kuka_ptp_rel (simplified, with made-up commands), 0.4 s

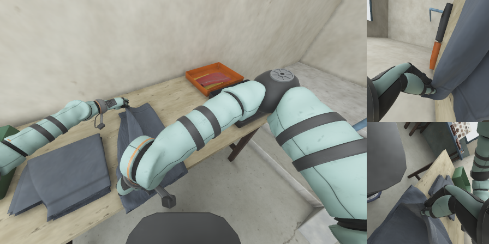R joints 106 19 -81 121 89 -69 34, 262 130 918, 30 -9 -95, -34 92 -20, 0, tips 11 34 105, 17 44 105, 5 42 107. L joints 47 66 -43 83 130 -23 -80, 649 300 876, 64 -10 -76, -38 82 -43, 0, tips 13 -32 106, 19 -43 106, 3 -40 107. Torso joints 199. Base. Head 0 40. Camera 170 2 1317, 64 0 -77, 0 -100 0

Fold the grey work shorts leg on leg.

R: PTP_REL {A1 -1.22, A2 -6.01, A3 -3.15, A4 -3.87, A5 -4.44, A6 -0.42, A7 3.07}
R: GRIP(0.5)
L: PTP_REL {A1 -4.53, A2 -2.25, A3 5.43, A4 -1.59, A5 3.03, A6 -3.19, A7 -4.91}
